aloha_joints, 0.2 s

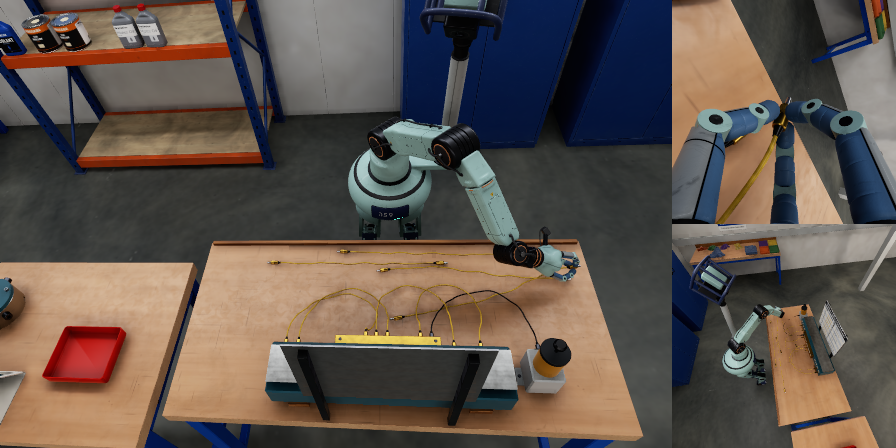R joints -36 47 88 -95 -47 108, 398 553 71, -14 85 -51, 82 39 43, 9, tips 0 -13 146, 9 5 145, -12 8 147. Torso joints 280. Base. Camera 1204 -18 1310, -62 -11 -78, -6 99 -10
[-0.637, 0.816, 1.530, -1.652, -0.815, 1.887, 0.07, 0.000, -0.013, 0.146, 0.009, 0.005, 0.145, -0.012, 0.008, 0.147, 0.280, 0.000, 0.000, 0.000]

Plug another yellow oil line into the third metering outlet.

[-0.647, 0.790, 1.537, -1.586, -0.862, 1.863, 0.00, 0.000, -0.011, 0.145, 0.005, 0.003, 0.142, -0.009, 0.007, 0.145, 0.280, 0.000, 0.000, 0.000]
